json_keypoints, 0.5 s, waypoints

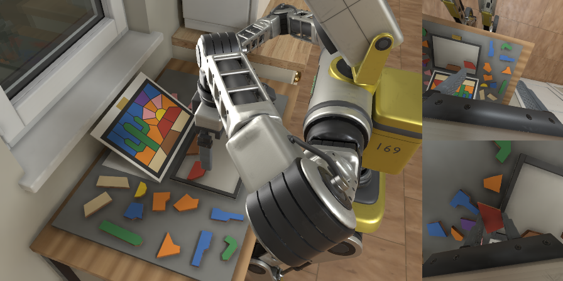R 367 -163 69, 0 -1 -100, -49 87 -1, 40. L 269 211 330, 0 0 -100, 0 100 0, 110. Base. Camera 132 637 839, 22 -63 -75, -94 -33 0
{"right": {"points": [366.6, -161.4, 189.3, 381.3, -188.7, 69.6, 351.7, -136.3, 69.1]}, "left": {"points": [268.8, 210.6, 450.1, 268.7, 275.6, 330.1, 268.7, 145.6, 330.1]}, "base": [0.0, 0.0, 0.000]}

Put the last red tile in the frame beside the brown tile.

{"right": {"points": [367.7, -76.9, 189.5, 393.5, -90.3, 69.6, 341.8, -65.6, 69.5]}, "base": [-0.1, 0.0, 0.000]}
